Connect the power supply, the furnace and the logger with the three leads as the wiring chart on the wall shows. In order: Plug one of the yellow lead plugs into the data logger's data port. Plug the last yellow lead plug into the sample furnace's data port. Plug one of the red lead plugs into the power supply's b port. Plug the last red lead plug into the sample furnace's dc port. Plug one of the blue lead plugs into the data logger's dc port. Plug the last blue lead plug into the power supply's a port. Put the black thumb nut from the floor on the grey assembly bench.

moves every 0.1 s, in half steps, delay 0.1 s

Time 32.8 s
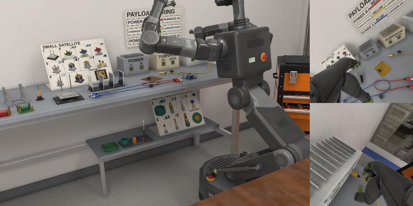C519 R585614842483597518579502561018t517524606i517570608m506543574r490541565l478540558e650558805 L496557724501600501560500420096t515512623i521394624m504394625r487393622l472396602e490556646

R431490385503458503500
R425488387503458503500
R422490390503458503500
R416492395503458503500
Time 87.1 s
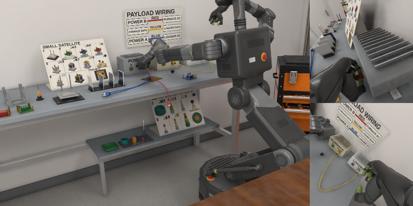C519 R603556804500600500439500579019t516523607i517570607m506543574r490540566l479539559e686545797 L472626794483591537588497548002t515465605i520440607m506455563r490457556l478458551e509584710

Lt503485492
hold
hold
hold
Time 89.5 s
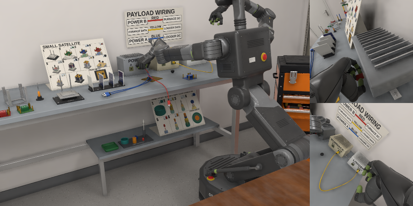C519 R603556804500600500439500579019t516523607i517570607m506543574r490540566l479539559e686545797 L472626794483591537588497548002t515465605i520440607m506455563r490457556l478458551e509584710

hold
hold
hold
hold
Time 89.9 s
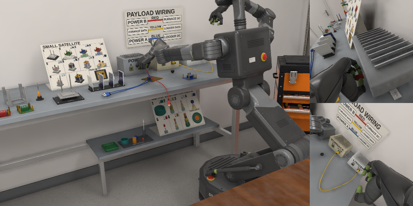C519 R603556804500600500439500579019t516523607i517570607m506543574r490540566l479539559e686545797 L472626794483591537588497548002t515465605i520440607m506455563r490457556l478458551e509584710

hold
hold
hold
hold
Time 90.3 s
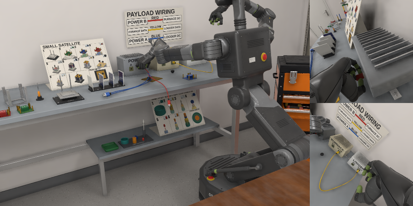C519 R603556804500600500439500579019t516523607i517570607m506543574r490540566l479539559e686545797 L472626794483591537588497548002t515465605i520440607m506455563r490457556l478458551e509584710

hold
hold
hold
hold
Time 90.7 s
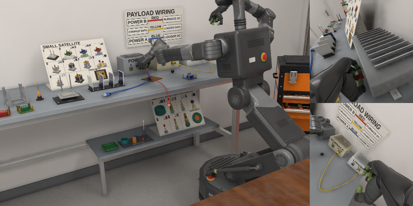C519 R603556804500600500439500579019t516523607i517570607m506543574r490540566l479539559e686545797 L472626794483591537588497548002t515465605i520440607m506455563r490457556l478458551e509584710

hold
Lt502485492
hold
hold
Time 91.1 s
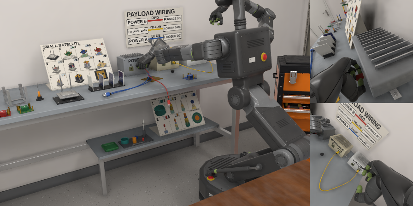C519 R603556804500600500439500579019t516523607i517570607m506543574r490540566l479539559e686545797 L472626794483591537588497548002t515465605i520440607m506455563r490457556l478458551e509584710

hold
hold
hold
hold
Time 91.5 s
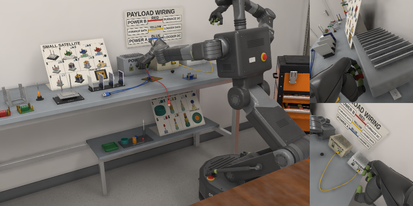C519 R603556804500600500439500579019t516523607i517570607m506543574r490540566l479539559e686545797 L472626794483591537588497548002t514465605i520440607m506455563r490457556l478458551e509584710

hold
hold
hold
hold
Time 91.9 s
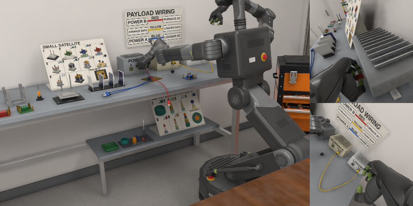C519 R603556804500600500439500579019t516523607i517570607m506543574r490540566l479539559e686545797 L472626794483591537588497548002t514465605i520440607m506455563r490457556l478458551e509584710

hold
hold
hold
hold
